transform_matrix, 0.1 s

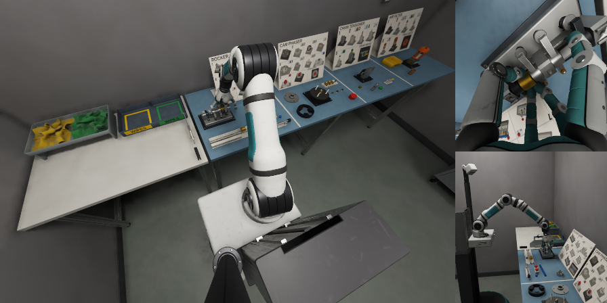R 695 -93 78, 16 9 -98, 99 -5 16, 18, tips 0 -29 146, 89 -29 145, 7 9 147, -5 9 147, -90 -29 145. Base. Camera 5 160 783, 46 -20 -87, -39 -92 0
matrix: 0.032 0.987 0.160 0.695 0.995 -0.047 0.090 -0.093 0.097 0.156 -0.983 0.078; gripper: 0.018; thumb: 0.000 -0.029 0.146; index: 0.089 -0.029 0.145; middle: 0.007 0.009 0.147; ring: -0.005 0.009 0.147; little: -0.090 -0.029 0.145
base: 0.000 0.000 0.000

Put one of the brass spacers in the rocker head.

matrix: 0.032 0.987 0.160 0.695 0.995 -0.047 0.091 -0.094 0.097 0.156 -0.983 0.078; gripper: 0.004; thumb: 0.000 -0.026 0.145; middle: 0.005 0.005 0.145; ring: -0.003 0.005 0.145; little: -0.089 -0.029 0.145
base: 0.000 0.000 0.001
